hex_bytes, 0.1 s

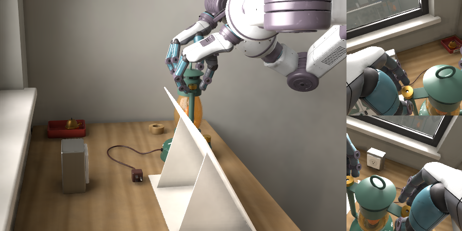R 57 338 1513, 4 96 -26, -99 0 -17, 34, tips 21 30 153, 33 82 154, 9 86 155. L 71 339 1354, -7 96 28, 96 -1 28, 33, tips 21 -33 153, 33 -87 155, 9 -85 153. Base. Camera 598, 1 30 95, 100 -3 0

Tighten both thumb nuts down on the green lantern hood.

7FE7F27FB8697FD669B648008008008008008008008008008068138038998055D9B638008008008008008007FA81E7FF800800800
